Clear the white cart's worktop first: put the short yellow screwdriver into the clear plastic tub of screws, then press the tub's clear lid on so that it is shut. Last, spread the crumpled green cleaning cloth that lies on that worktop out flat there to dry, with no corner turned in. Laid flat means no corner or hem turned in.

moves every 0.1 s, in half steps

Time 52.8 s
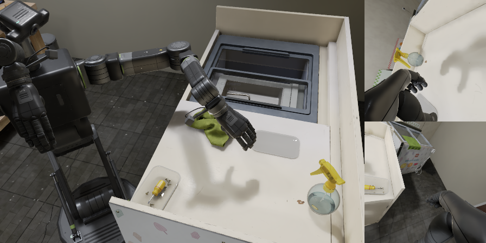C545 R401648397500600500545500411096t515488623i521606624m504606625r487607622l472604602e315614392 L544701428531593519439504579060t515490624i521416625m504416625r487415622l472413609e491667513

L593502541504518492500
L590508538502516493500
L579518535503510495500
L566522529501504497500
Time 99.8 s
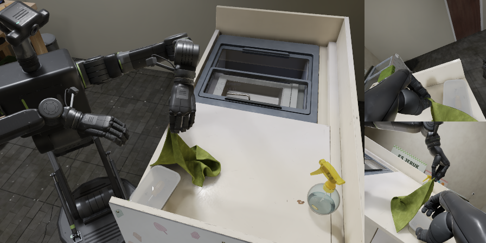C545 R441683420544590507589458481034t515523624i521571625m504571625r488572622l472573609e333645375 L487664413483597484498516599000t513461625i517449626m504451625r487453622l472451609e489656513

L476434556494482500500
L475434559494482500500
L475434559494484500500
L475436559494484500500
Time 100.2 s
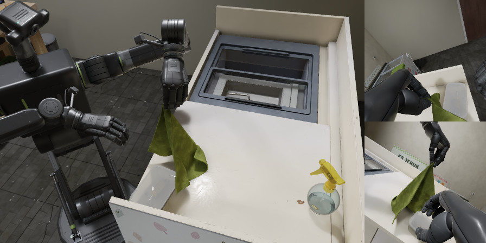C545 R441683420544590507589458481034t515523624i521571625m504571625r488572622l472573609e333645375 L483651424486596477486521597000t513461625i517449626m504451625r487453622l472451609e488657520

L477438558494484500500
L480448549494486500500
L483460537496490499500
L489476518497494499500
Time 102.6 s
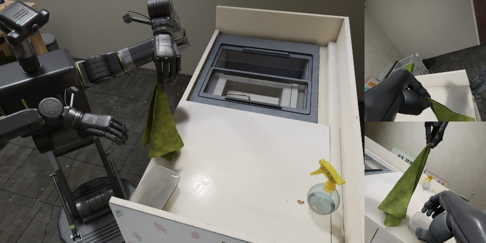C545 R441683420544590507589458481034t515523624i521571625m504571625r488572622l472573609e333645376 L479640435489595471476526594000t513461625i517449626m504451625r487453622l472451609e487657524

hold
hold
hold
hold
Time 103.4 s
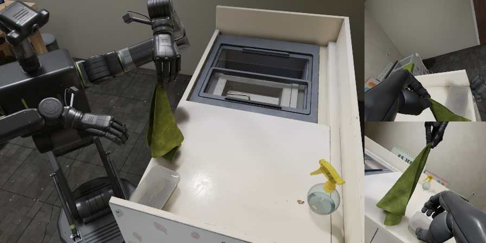C545 R441683420544590507589458481034t515523624i521571625m504571625r488572622l472573609e333645376 L479640435489595471476526594000t513461625i517449626m504451625r487453622l472451609e487657524

hold
hold
hold
hold
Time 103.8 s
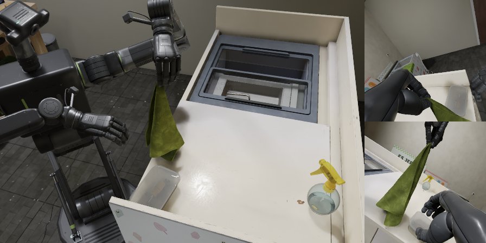C545 R441683420544590507589458481034t515523624i521571625m504571625r488572622l472573609e333645376 L479640435489595471476526594000t513461625i517449626m504451625r487453622l472451609e487657524

hold
hold
hold
hold
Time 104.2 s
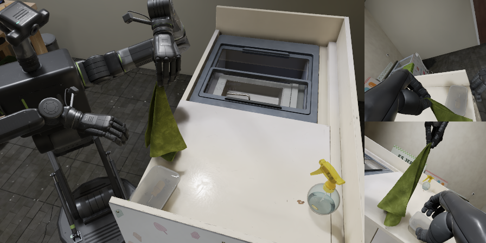C545 R441683420544590507589458481034t515523624i521571625m504571625r488572622l472573609e333645376 L479640435489595471476526594000t513461625i517449626m504451625r487453622l472451609e487657524

hold
hold
hold
hold
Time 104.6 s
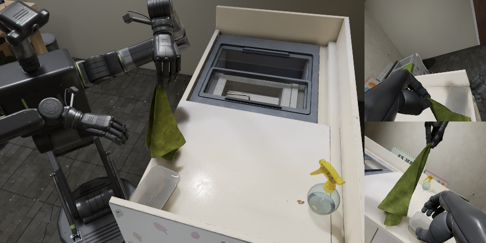C545 R441683420544590507589458481034t515523624i521571625m504571625r488572622l472573609e333645376 L479640435489595471476526594000t513461625i517449626m504451625r487453622l472451609e487657524

hold
hold
hold
hold
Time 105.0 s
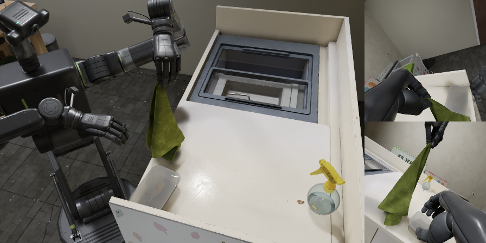C545 R441683420544590507589458481034t515523624i521571625m504571625r488572622l472573609e333645376 L479640435489595471476526594000t513461625i517449626m504451625r487453622l472451609e487657524

hold
hold
hold
hold
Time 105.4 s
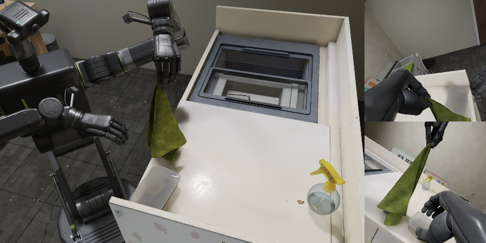C545 R441683420544590507589458481034t515523624i521571625m504571625r488572622l472573609e333645376 L479640435489595471476526594000t513461625i517449626m504451625r487453622l472451609e487657524

hold
hold
hold
hold
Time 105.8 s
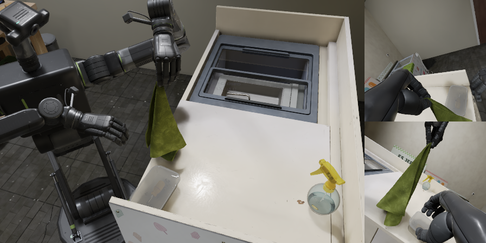C545 R441683420544590507589458481034t515523624i521571625m504571625r488572622l472573609e333645376 L479640435489595471476526594000t513461625i517449626m504451625r487453622l472451609e487657524

hold
hold
hold
hold
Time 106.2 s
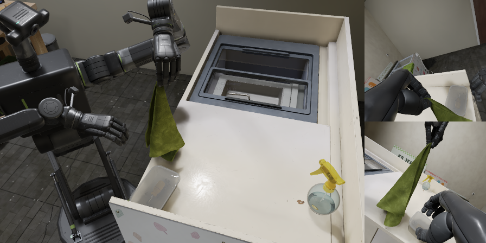C545 R441683420544590507589458481034t515523624i521571625m504571625r488572622l472573609e333645376 L479640435489595471476526594000t513461625i517449626m504451625r487453622l472451609e487657524

hold
hold
hold
hold
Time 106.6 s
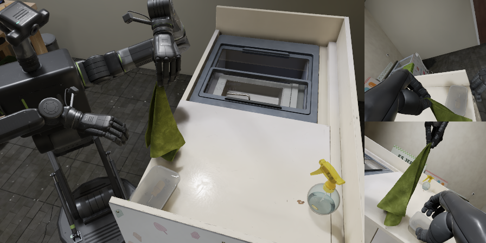C545 R441683420544590507589458481034t515523624i521571625m504571625r488572622l472573609e333645376 L479640435489595471476526594000t513461625i517449626m504451625r487453622l472451609e487657524

hold
hold
hold
hold
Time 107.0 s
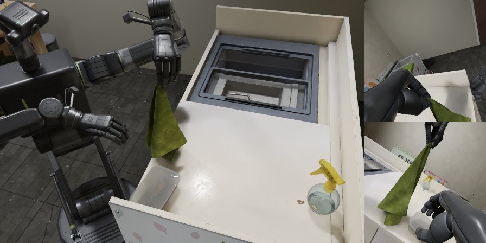C545 R441683420544590507589458481034t515523624i521571625m504571625r488572622l472573609e333645376 L479640435489595471476526594000t513461625i517449626m504451625r487453622l472451609e487657524

hold
hold
hold
hold
hold
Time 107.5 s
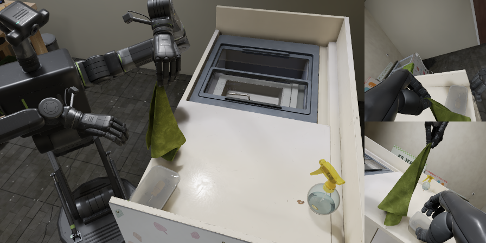C545 R441683420544590507589458481034t515523624i521571625m504571625r488572622l472573609e333645376 L479640435489595471476526594000t513461625i517449626m504451625r487453622l472451609e487657524

hold
hold
hold
hold
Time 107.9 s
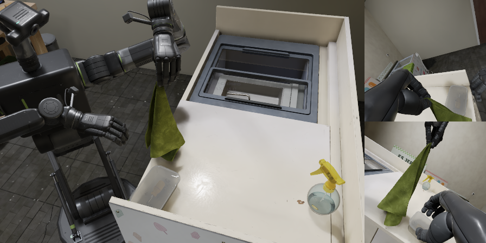C545 R441683420544590507589458481034t515523624i521571625m504571625r488572622l472573609e333645376 L479640435489595471476526594000t513461625i517449626m504451625r487453622l472451609e487657524

hold
hold
hold
hold
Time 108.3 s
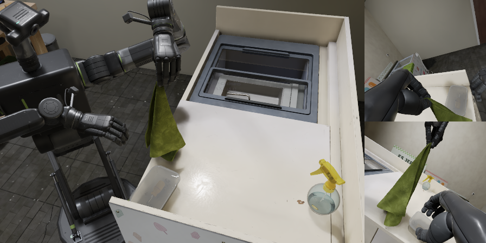C545 R441683420544590507589458481034t515523624i521571625m504571625r488572622l472573609e333645376 L479640435489595471476526594000t513461625i517449626m504451625r487453622l472451609e487657524

hold
R511510496522498503500t500502500i500499500m500497500r500497500l500497500
R527524491546494506500t500503499m500499499r500496500
R534532489559494506500t501514497i500494499m500496499l500497500
